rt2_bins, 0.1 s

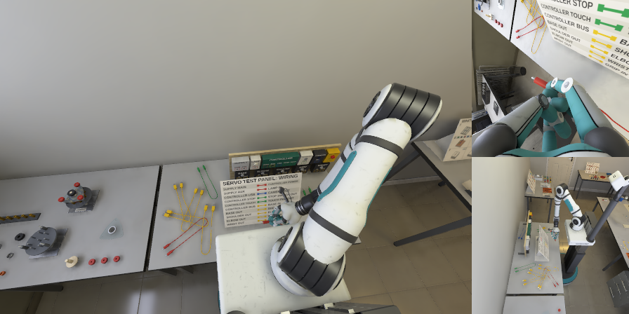R 258 -23 1030, 1 67 -75, -53 -63 -57, 14, tips 0 31 90, 5 -5 143, -1 -7 126, -6 3 143, 16 5 106. Base. Camera 15 174 1876, 59 -9 -80, -14 -99 0

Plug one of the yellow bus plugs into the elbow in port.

0 126 136 114 125 130 129 216 128 128 128 128 128 128 128 128 128 128 128 128 128 128 128 128 128 128
